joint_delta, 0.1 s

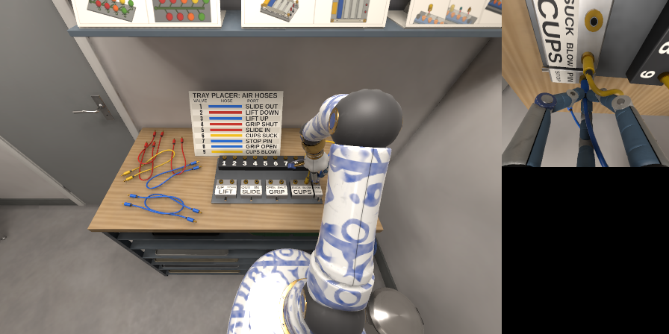R joints 5 31 0 108 -31 40 42, 513 -121 85, 5 -33 -94, 91 -37 18, 5, tips 0 -10 146, 6 7 146, -9 8 147. Torso joints 594. Base. Head 0 50. Camera 16 151 734, 64 0 -77, 0 -100 0

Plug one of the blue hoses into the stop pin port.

R497511496501495491506495t500502500i497491497m508495496 B500500500
